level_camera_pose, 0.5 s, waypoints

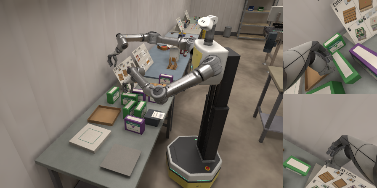R -262 659 1618, 0 100 0, -93 0 38, 21, tips 15 32 134, 25 69 136, 6 70 135, -11 70 131. L -112 825 1424, 0 100 0, 93 0 -38, 22, tips 15 -32 135, 25 -69 136, 7 -70 135, -11 -70 131. Base. Camera 986, 0 51 86, 100 0 0
R434665655500600500407500538021t500500500i500500500m500500500r500500500 L472706606500600500593500462022t500500500i500500500m500500500r500500500 B500500500

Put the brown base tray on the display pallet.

R435665655500600500407500538021i500500499 Lm500499500 B584601559
